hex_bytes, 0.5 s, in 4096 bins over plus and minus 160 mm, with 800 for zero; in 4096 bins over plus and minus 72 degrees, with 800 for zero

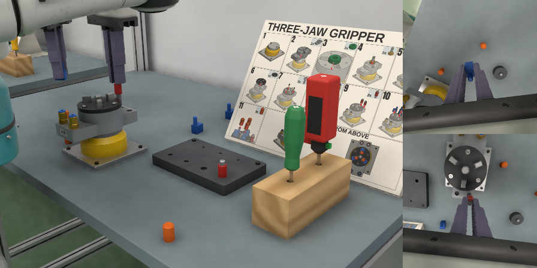R -199 254 1006, 0 100 -1, -70 0 72, 10. L -364 266 1120, 1 100 2, 10 -2 99, 17. Base. Camera 414, -1 37 93, 100 3 0

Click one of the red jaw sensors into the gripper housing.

7EF7FD86B800800800FF3800800800800800800FFF800800800
